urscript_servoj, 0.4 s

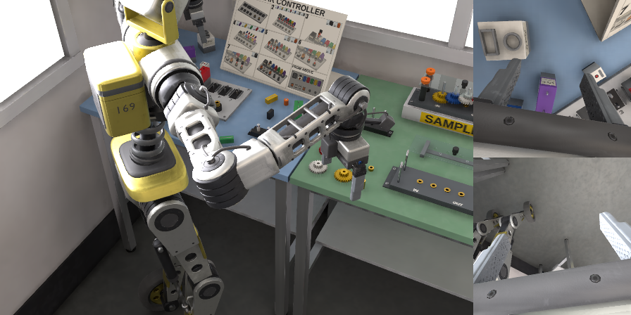R joints 50 104 -33 110 105 -104 12, 290 -475 352, 0 0 -100, 0 -100 0, 110. L joints 89 88 -114 72 104 -59 -33, 355 612 108, 15 -4 -99, -21 -98 1, 73. Torso joints 482. Base. Camera -230 -1254 1232, 26 70 -67, 92 -38 -4
servoj([0.8780, 1.8159, -0.5802, 1.9122, 1.8285, -1.8071, 0.2064]) # right
rq_move(0) # right
servoj([1.5548, 1.5338, -1.9936, 1.2485, 1.8114, -1.0305, -0.5680]) # left
rq_move(86) # left
set_torso([0.482])
set_base([0.000, 0.000, 0.0000])

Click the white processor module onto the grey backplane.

servoj([0.8782, 1.8167, -0.5807, 1.9131, 1.8287, -1.8067, 0.2066]) # right
servoj([1.4347, 1.3721, -1.9831, 0.8500, 2.0650, -0.9766, -0.6208]) # left
set_base([0.000, 0.000, -0.0003])
